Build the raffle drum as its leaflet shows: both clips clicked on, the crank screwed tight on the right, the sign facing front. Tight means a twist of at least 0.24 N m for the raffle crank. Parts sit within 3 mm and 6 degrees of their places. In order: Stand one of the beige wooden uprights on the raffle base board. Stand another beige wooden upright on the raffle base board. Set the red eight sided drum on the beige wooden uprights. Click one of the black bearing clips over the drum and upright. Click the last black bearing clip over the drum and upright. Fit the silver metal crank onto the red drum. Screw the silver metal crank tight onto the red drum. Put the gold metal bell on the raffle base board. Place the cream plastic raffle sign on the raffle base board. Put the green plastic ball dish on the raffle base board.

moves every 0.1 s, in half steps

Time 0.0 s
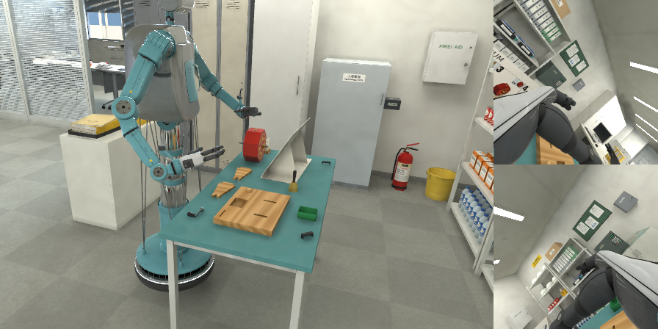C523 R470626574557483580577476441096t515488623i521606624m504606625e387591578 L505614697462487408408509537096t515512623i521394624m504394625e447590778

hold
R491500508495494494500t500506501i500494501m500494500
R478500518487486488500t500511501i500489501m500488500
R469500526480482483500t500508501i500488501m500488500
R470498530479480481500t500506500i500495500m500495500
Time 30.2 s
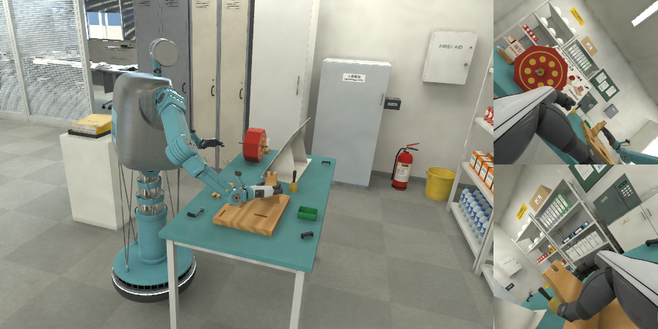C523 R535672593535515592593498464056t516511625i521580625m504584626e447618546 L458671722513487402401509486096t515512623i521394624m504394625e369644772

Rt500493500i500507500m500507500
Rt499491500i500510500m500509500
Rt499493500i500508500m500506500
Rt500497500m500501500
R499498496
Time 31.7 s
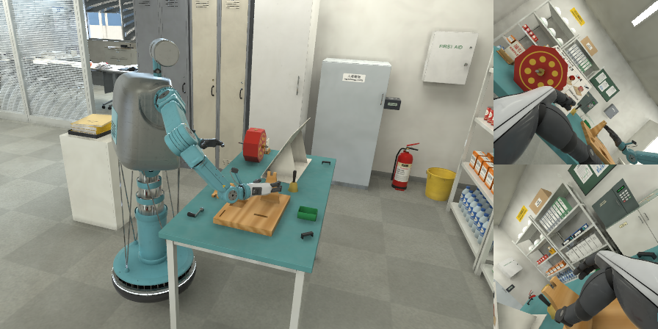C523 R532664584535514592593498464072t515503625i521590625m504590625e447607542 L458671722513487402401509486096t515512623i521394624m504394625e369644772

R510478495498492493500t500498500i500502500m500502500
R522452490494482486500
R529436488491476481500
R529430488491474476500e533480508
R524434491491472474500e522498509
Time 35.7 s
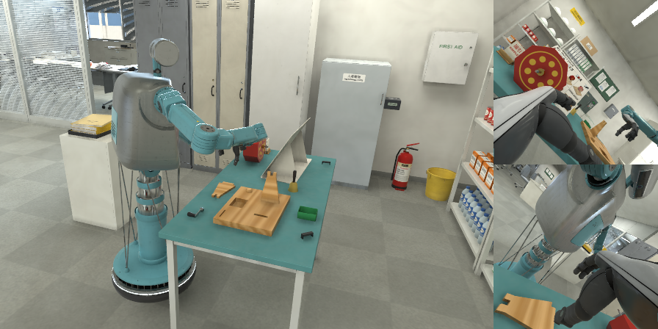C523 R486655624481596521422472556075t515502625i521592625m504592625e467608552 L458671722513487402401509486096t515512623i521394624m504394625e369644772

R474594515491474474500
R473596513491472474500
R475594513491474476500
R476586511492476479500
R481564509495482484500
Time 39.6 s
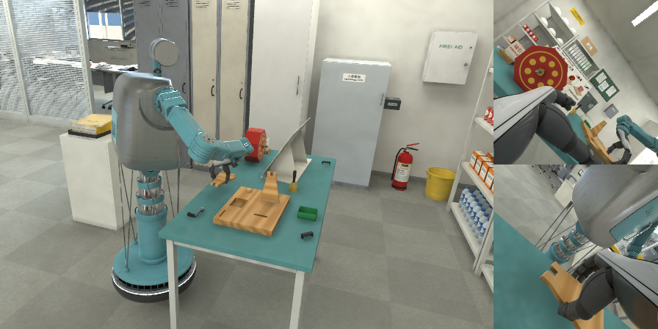C523 R476680625494599514411488544051t515512625i522576625m504580625e465618555 L458671722513487402401509486096t515512623i521394624m504394625e369644772

R490478505509526526500
R490480505509526526500e487494488
R492480506509526524500
R492480506509526524500
R490480505509526526500
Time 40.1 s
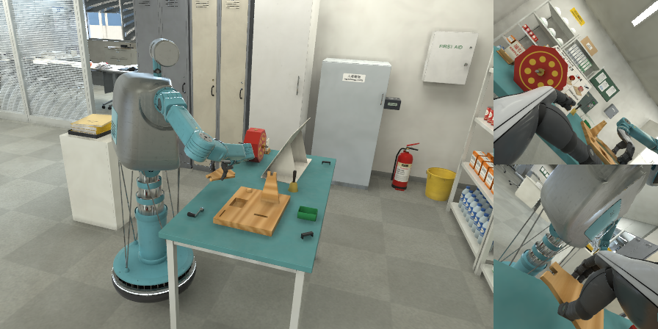C523 R473675627476594526429465561051t515512625i522576625m504580625e462616552 L458671722513487402401509486096t515512623i521394624m504394625e369644772

R490480505509526526500
R490480505509526524500
R490482505509526524500
R490482505509526524500
R490480505509526526500
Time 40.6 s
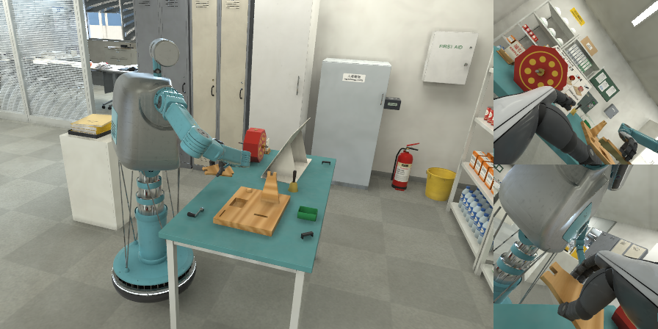C523 R470669629463584541456446572051t515512625i522576625m504580625e460610548 L458671722513487402401509486096t515512623i521394624m504394625e369644772

R488480505509526526500
R488482505509526524500
R488482505509526524500
R491482501509526524500
R494482500509526526500
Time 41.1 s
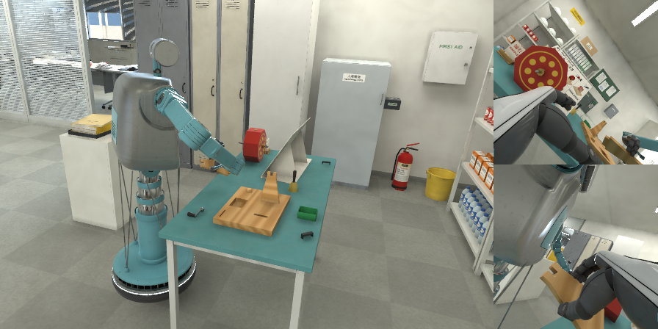C523 R467664630458571557488434574051t515512625i522576625m504580625e459602546 L458671722513487402401509486096t515512623i521394624m504394625e369644772

R495484496511526526500
R497484495511526524500
R501486490509526524500
R505488485509526526500
R508492480509528526500
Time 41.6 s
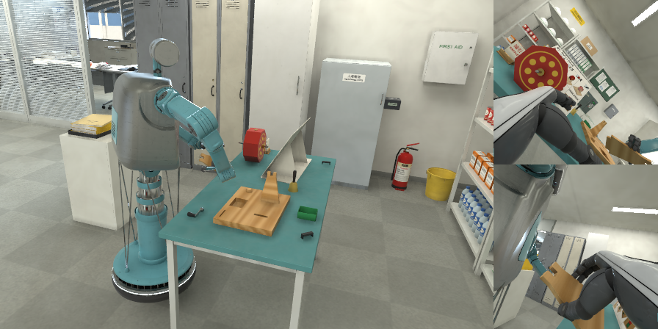C523 R467659628459555573522429566051t515512625i522576625m504580625e465592548 L458671722513487402401509486096t515512623i521394624m504394625e369644772

R512492474509528524500
R518494470509526524500
R521496465509526524500
R525498460509526526500
R529500454509526526500
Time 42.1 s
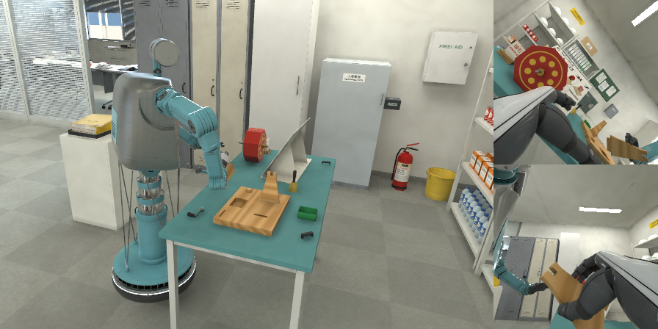C523 R473658619468540586553432551051t515512625i522576625m504580625e465591548 L458671722513487402401509486096t515512623i521394624m504394625e369644772

R532500451509526526500
R532502449509526524500
R533502447509526524500
R535502446509526526500
R535502446509526526500
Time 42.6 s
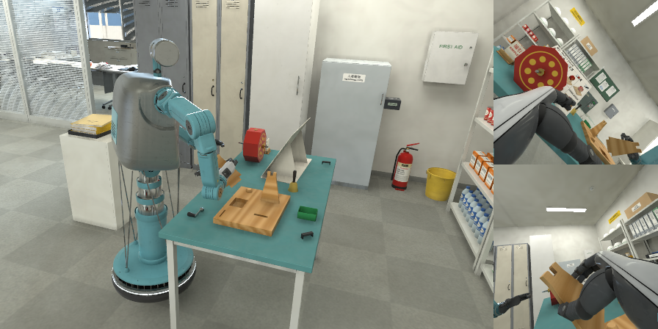C523 R483657605482526595577444530051t515512625i522576625m504580625e463593547 L458671722513487402401509486096t515512623i521394624m504394625e369644772

R535502448509526524500
R535502448509526524500
R535502448509526526500
R535502448509528526500
R535502448509528524500
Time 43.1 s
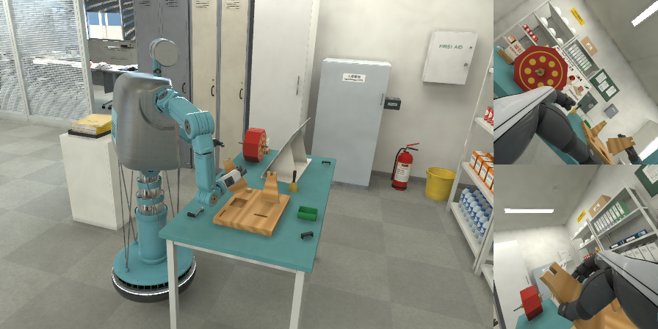C523 R493658591501516599592462505051t515512625i522576625m504580625e462594547 L458671722513487402401509486096t515512623i521394624m504394625e369644772

R534502450509526524500
R534502450509526526500
R535502448509526526500
R535500448507528523500
R537500447507528523500
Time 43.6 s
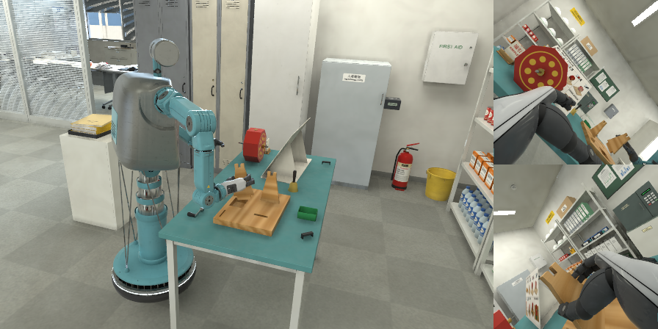C523 R503658577522511597597484480051t515512625i522576625m504580625e464592547 L458671722513487402401509486096t515512623i521394624m504394625e369644772

R544500445509526524500
R560500441508522521500
R571502438505516516500
R573508445
R564514457
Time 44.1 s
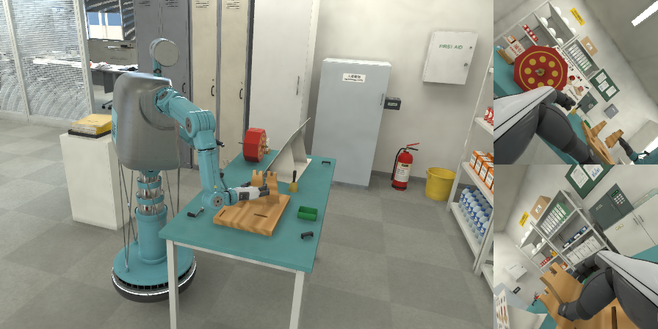C523 R520659562533510594594499466051t515512625i522576625m504580625e463593547 L458671722513487402401509486096t515512623i521394624m504394625e369644772

R540524473
R516530488
R503522499
hold
hold
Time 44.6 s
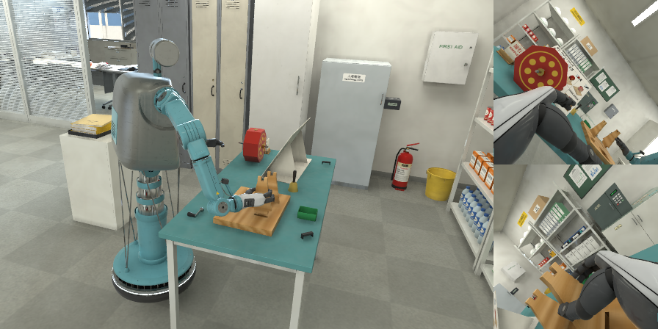C523 R524663559534510594594499466051t515512625i522576625m504580625e456602544 L458671722513487402401509486096t515512623i521394624m504394625e369644772

R500500500499502502500
hold
hold
hold
R503502503497500503500
R507504504493500508500
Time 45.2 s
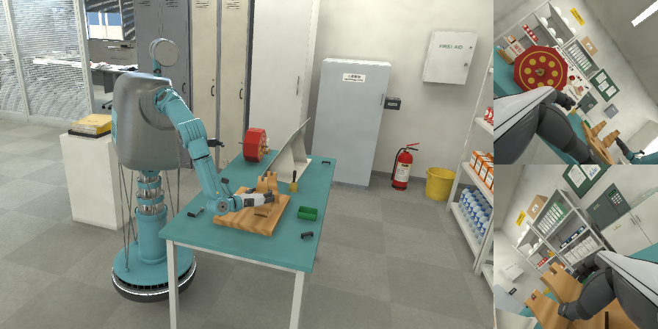C523 R524663559535511593594500465051t515512625i522576625m504580625e457600544 L458671722513487402401509486096t515512623i521394624m504394625e369644772

R506506506492500512500
R506506506492500512500
R506506506492500512500
R505506504
R503504503
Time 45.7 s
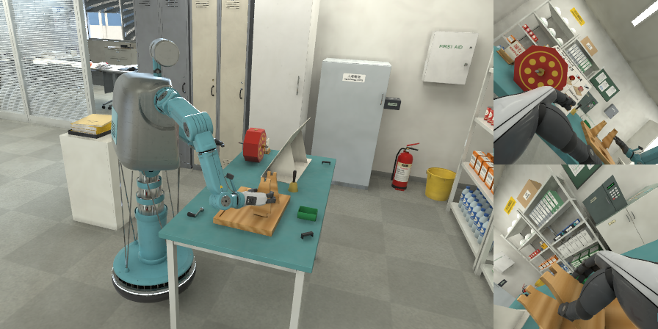C523 R526665561533521592593507465051t515512625i522576625m504580625e461595546 L458671722513487402401509486096t515512623i521394624m504394625e369644772

R504504501
R504504501
R506502502
R506502502
R503504499501500498500
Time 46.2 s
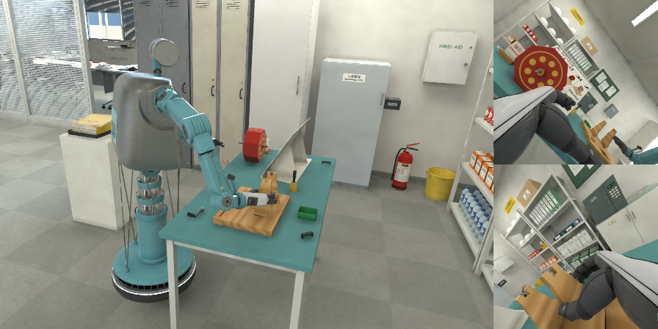C523 R527666561533520592593507465051t515512625i522576625m504580625e460597546 L458671722513487402401509486096t515512623i521394624m504394625e369644772

R497504495503500497500
R494504494504500495500
R491506495505500491500
R491506495505500491500e468536490
R492506493507500492500e469540492
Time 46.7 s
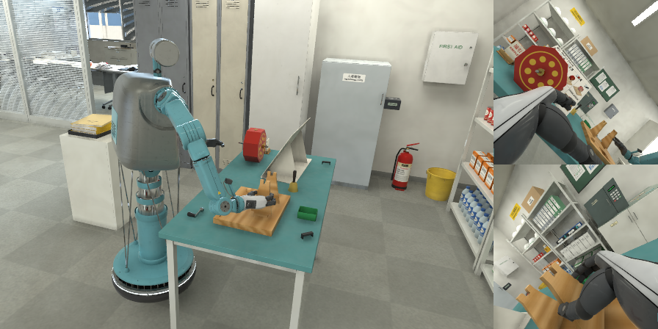C523 R525668560534515593594503465051t515512625i522576625m504580625e454603544 L458671722513487402401509486096t515512623i521394624m504394625e369644772

R492508493505500491500
R495510496504500493500
R496512499
R498510499502500501500
R500510500502500501500
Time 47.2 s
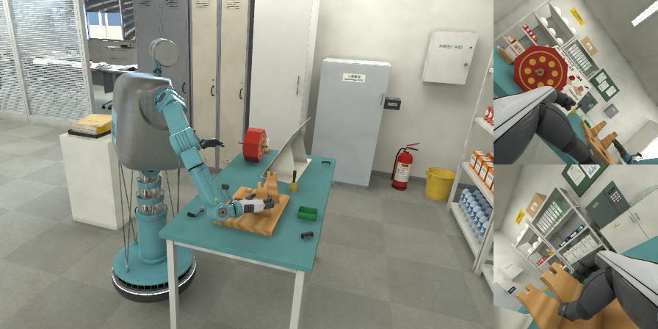C523 R524670559534510593594500465051t515512625i522576625m504580625e450610544 L458671722513487402401509486096t515512623i521394624m504394625e369644772

R500508500
R500506500t503526495i499484497
R501504498
hold
R500502500
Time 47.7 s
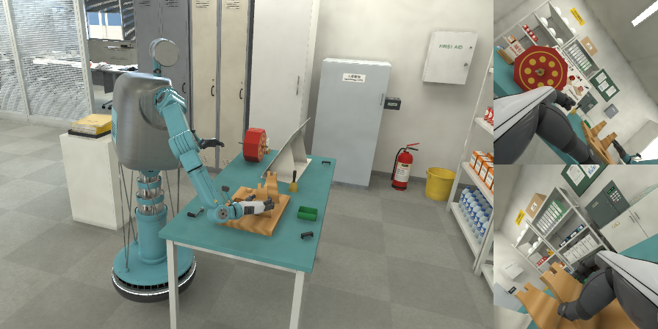C523 R524671559534510593594500466051t516512624i521576625m504580625e449613544 L458671722513487402401509486096t515512623i521394624m504394625e369644772

hold
Rt502525496
Rt501512499i499492499m500495499
Rt500499500i500501500m500500501
Rm500501500
Rt500499500i500502500m500502500
Rt500499500i500502500m500502499
Rt500497500i500503500m500503500
Rt500492500i500511500m500508500
Ri500511500m500508500
Rt499496500m500505500
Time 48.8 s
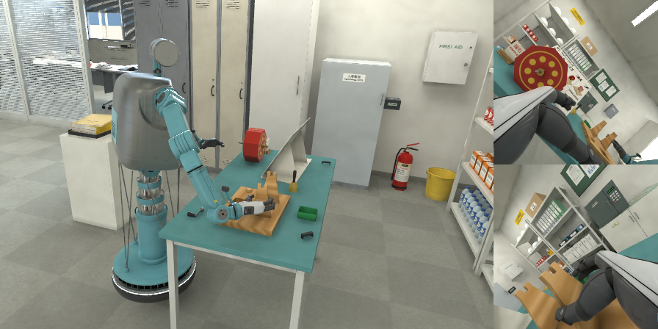C523 R524672559534510593594501465069t516504625i521587626m504588626e449613544 L458671722513487402401509486096t515512623i521394624m504394625e369644772

hold
R498492493
R494482479
R489474469
R486472464
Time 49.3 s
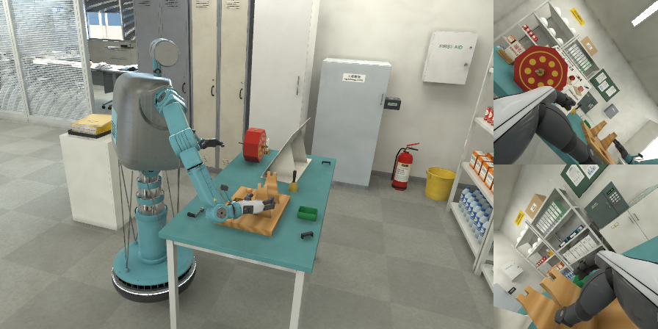C523 R523668555534510593594501465072t515503625i521590626m504590626e450610544 L458671722513487402401509486096t515512623i521394624m504394625e369644772

R487476467
R491482476
R496488486
hold
hold
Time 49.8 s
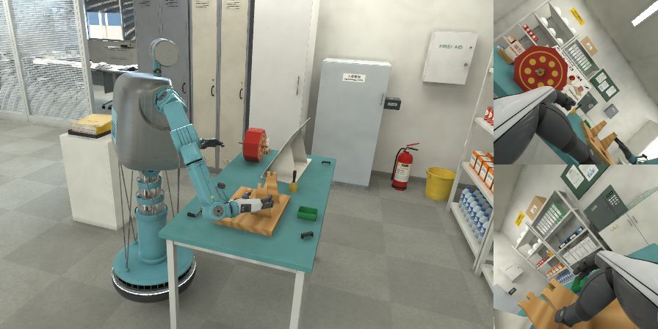C523 R521664550534510593594501465072t515503625i521590626m504590626e451606543 L458671722513487402401509486096t515512623i521394624m504394625e369644772

hold
hold
Re478506495
Re467516492
Re464518493
Re466520496
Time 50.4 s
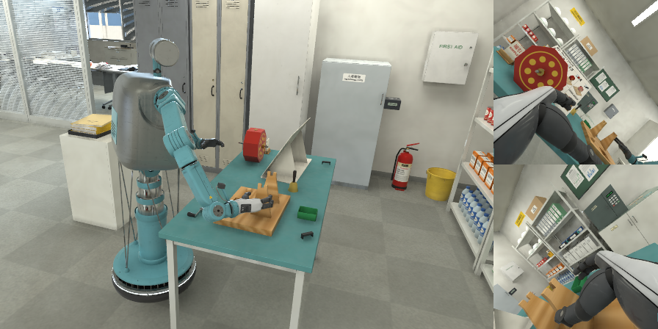C523 R521664550534510593594501466072t515503625i521590626m504590626e445609542 L458671722513487402401509486096t515512623i521394624m504394625e369644772

Re468524496
Re465526500
Re464530501
Re467532505
Re470532508
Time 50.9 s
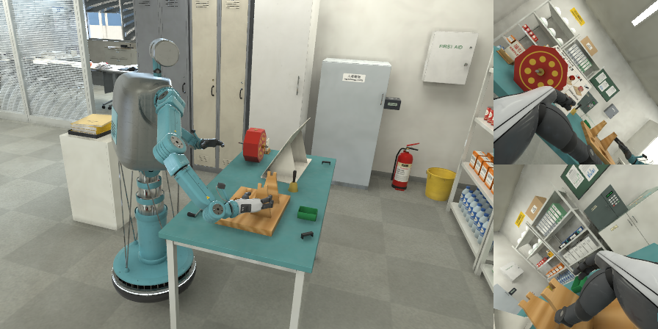C523 R521664550534510593594501466072t515503625i521590626m504590626e436616542 L458671722513487402401509486096t515512623i521394624m504394625e369644772

Re472534510
Re475536513
Re479536514
Re483536516
R498500499
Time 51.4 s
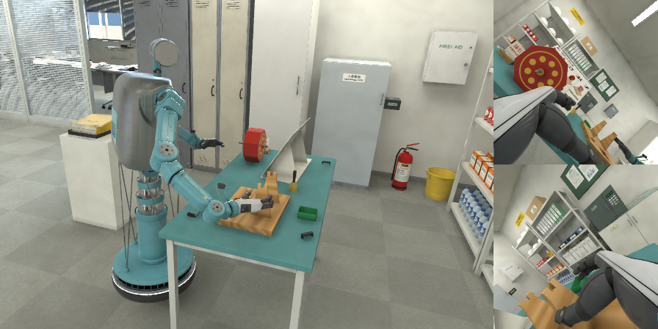C523 R521664550534510593594501465072t515503625i521590626m504590626e430626546 L458671722513487402401509486096t515512623i521394624m504394625e369644772

hold
R500500500
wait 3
Rt500496500i500507499m500503500
Rt499483497i500520494m500514497
Rt499471491i500530488m500526491
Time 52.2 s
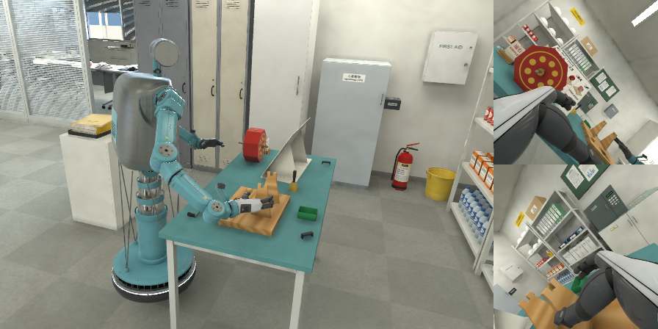C523 R521664550534510593594501465082t515498624i521597624m504594625e430626546 L458671722513487402401509486096t515512623i521394624m504394625e369644772

Rt502469485i500529485m500534485
Rt501476484i500521487
Rt499487488i500512491m500515491
Rt499494494m500507495
Rt500498498
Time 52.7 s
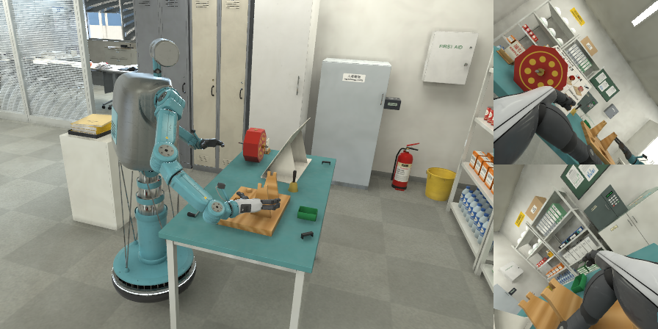C523 R521664550534510593594501465096t514464606i522629607m504628610e430626546 L458671722513487402401509486096t515512623i521394624m504394625e369644772

R500496500t501502503i500498503m500497503
R500476500t501508507i500492507m500491508e485492495
R499450502t500512510i500488510m500488510
R501428511498502499500t500511508i500487510m500488509
R505416525497504501500t500509506i500489508m500494504
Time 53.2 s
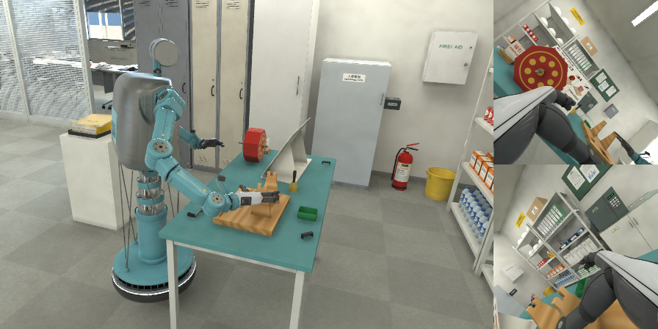C523 R521655551535511593594500465096t515474615i521619616m504619618e424621543 L458671722513487402401509486096t515512623i521394624m504394625e369644772

R511424554495506503500i500494504m500494504
R517444581493510502500t500504502i500496502
R520468596492512504500t500503502
R523486603491514503500t500499500i500497502m500498501
R524494606491514503500t500504500i500492503m500495501
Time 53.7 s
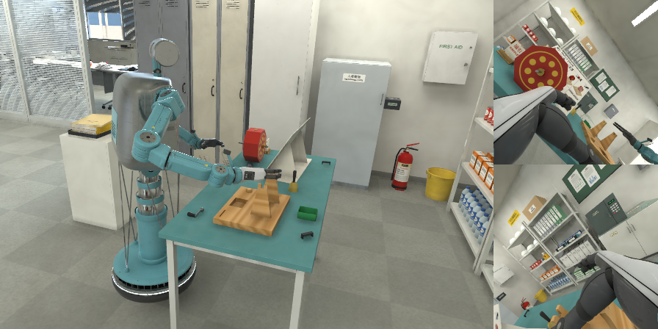C523 R526642571543518588590501456096t515481620i521612621m504613622e415614541 L458671722513487402401509486096t515512623i521394624m504394625e369644772

R524496606490514505500t500498499i499500500m500499500
R523496608490514505500t500501501i500502499m500501500
R521496607490514505500
R519496606490512505500t500501500
R515496607488510505500t500501500
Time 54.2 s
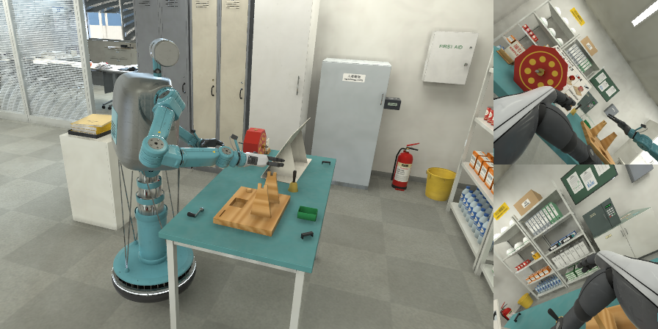C523 R532642600552528581584500445096t515481620i521612621m504612622e423620543 L458671722513487402401509486096t515512623i521394624m504394625e369644772

R511496608488508505500
R506494609490506505500
R500494607490504505500e586520527
R497492606490502505500e590520534
R490492606491498503500e585528545
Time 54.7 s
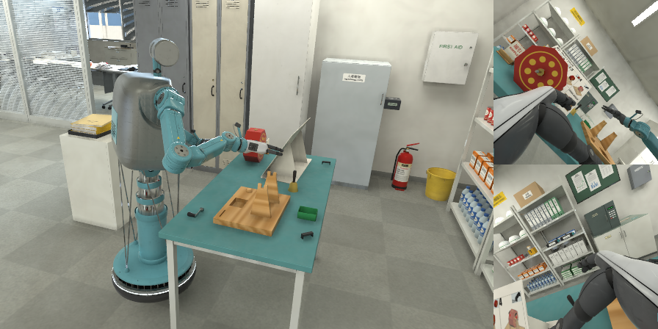C523 R533640628555537575581498441096t515482620i521612621m504612622e444628550 L458671722513487402401509486096t515512623i521394624m504394625e369644772

R487494605491496503500
R482492605490496505500
R478490606490494505500
R473490607492490504500e548550590
R470490604492488504500e543540591
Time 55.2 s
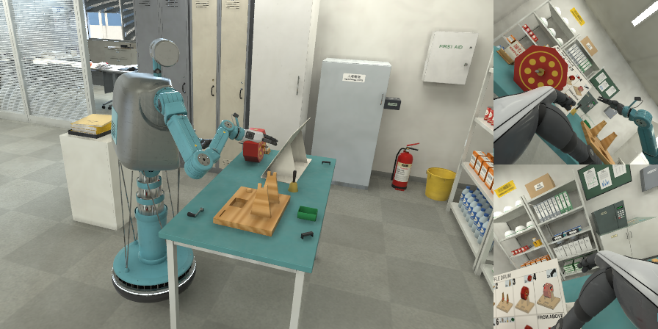C523 R528639657551546573583496445096t515482620i521612621m504612622e460642571 L458671722513487402401509486096t515512623i521394624m504394625e369644772

R468490603492488504500e538536595
R466490603492488504500e532530600
R466490603492488504500e527522603
R467490601492488504500e524514604
R467490601492488504500e523508603
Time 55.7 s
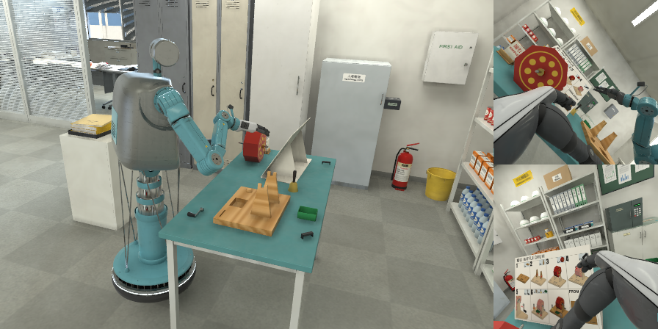C523 R519636684541553574589496454096t515482620i521612621m504612622e469649598 L458671722513487402401509486096t515512623i521394624m504394625e369644772

R466490603492488504500e517500601
R466490603492488504500e512494602
R469490601492488504500e507488599
R475502601492490504500e510480589
R484514600493492502500e507476578
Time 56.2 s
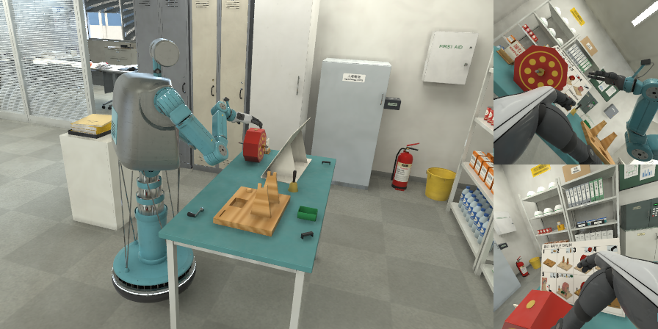C523 R511635712532560574593496463096t515482620i521612621m504612622e472647624 L458671722513487402401509486096t515512623i521394624m504394625e369644772

R498530587495494503500e498484560
R509540572e491492543
R512538550
R510528530
R507514513
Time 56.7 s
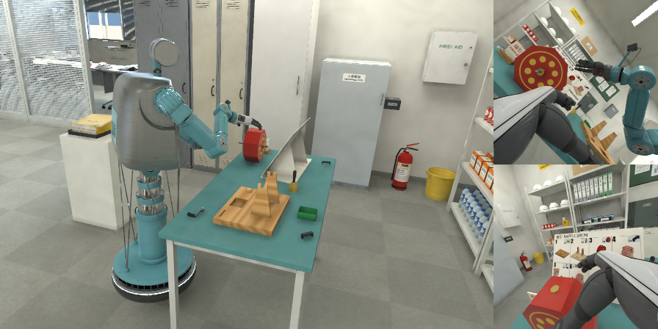C523 R512643729529562573594496466096t515482620i521612621m504612622e471644636 L458671722513487402401509486096t515512623i521394624m504394625e369644772

hold
hold
hold
R512506514
R524514530
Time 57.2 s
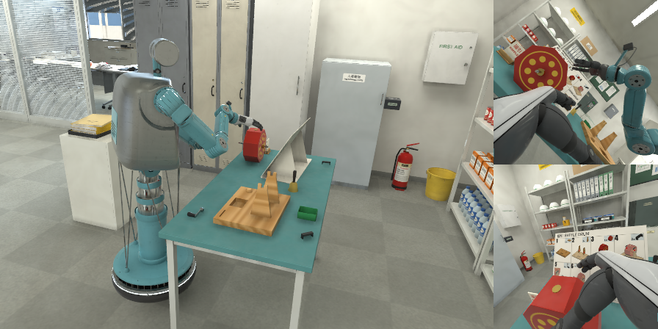C523 R514645731529562573594496466096t515482620i521612621m504612622e471644636 L458671722513487402401509486096t515512623i521394624m504394625e369644772

R532516539
R532518539
R525520533502500501500
R518522524
R508522515e500496508
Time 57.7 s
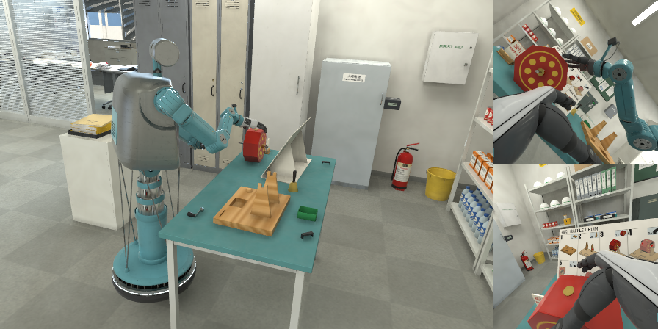C523 R520650740529561574594497466096t515482620i521612621m504612622e470641643 L458671722513487402401509486096t515512623i521394624m504394625e369644772

R504522508e501498503
R503524503
R501522503
R499512502
hold
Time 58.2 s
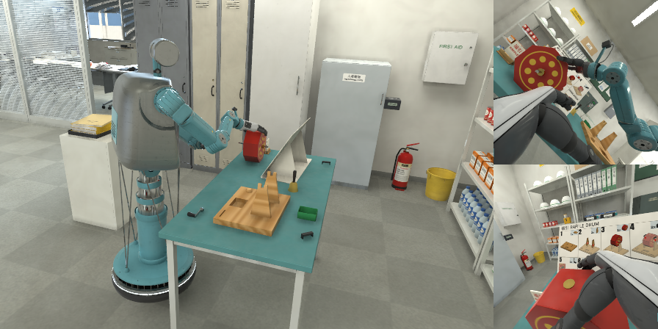C523 R521654741529561574594497466096t515482620i521612621m504612622e469641644 L458671722513487402401509486096t515512623i521394624m504394625e369644772

hold
Rt500506503i500493503m500493503
Rt500511505i500488505m500488503
Rt500512504i500488504m500487502
Rt500512502i500490502m500489501
Rt500497499i500497500m500489500
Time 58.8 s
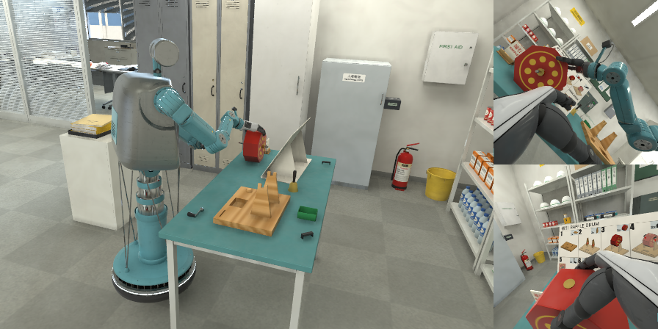C523 R521654741529561574594497466090t516493624i521599625m504598625e469641644 L458671722513487402401509486096t515512623i521394624m504394625e369644772

Ri500501500m500488500
Rt500506501i499492502m500497500
Rt500527503i499482502m500496500
Rt501540503i499474502m500493500
Rt500534502i499478501m500490500
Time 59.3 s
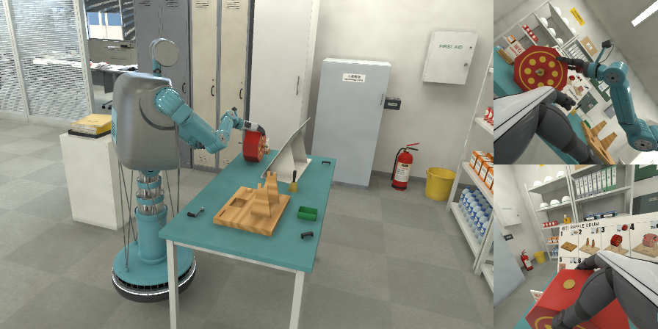C523 R521654741529561574594497466085t515496624i521596626m504596625e469641644 L458671722513487402401509486096t515512623i521394624m504394625e369644772

Rt501537502i499472499m500482499
R502502501
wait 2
R502482501
R503462499
R498444493501498498500
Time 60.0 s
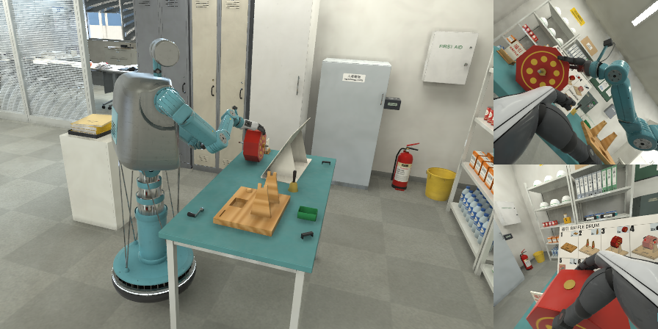C523 R521652740529562573594497466086t514495624i521595625m503596625e470641644 L458671722513487402401508486096t515512623i521394624m504394625e369644772

R493440481501494498500
R487444454500484500500e529502448
R483450428500474500500e537508413
R477452411502468501500e534508395
R475452406502468501500e532502390
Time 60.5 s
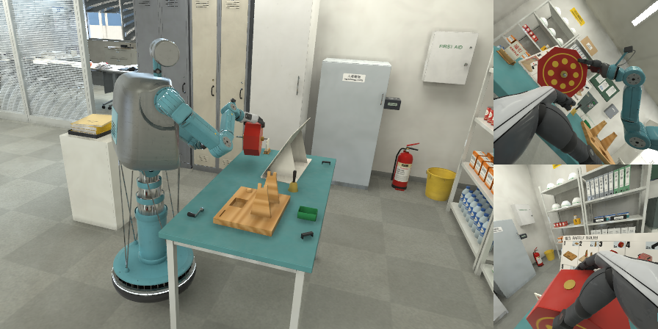C523 R517638727516561577598497482086t514495625i521596625m503596625e477641628 L458671722513487402401509486096t515512623i521394624m504394625e369644772

R475452406500466500500e528490389
R476452407500466500500e526480389
R475450406500466500500e520470387
R473452406500466500500t504537502i500472499e515462385
R474450408500466500500
